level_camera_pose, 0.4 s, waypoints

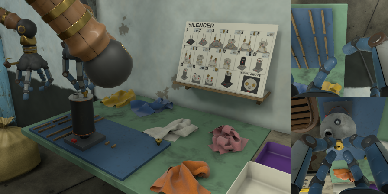R -234 281 926, 1 100 0, 100 -1 7, 27, tips 0 -23 179, 23 1 178, 1 23 179, -23 0 179. L -514 370 1132, 0 100 0, -99 0 -12, 24, tips 0 22 163, 146 0 157, 0 -22 163, -146 0 158. Base. Camera 540, 0 33 94, 100 0 0
R441570482501600500600499507027t500500500i500500500m500500500r500500500 L372592533500600500401500488024t500500500i500500500m500500500r500500500 B500500500

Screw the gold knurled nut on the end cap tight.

R441570482500600500555500584028t500499500i501499500m499501500r500499500 Li499500501r501500500
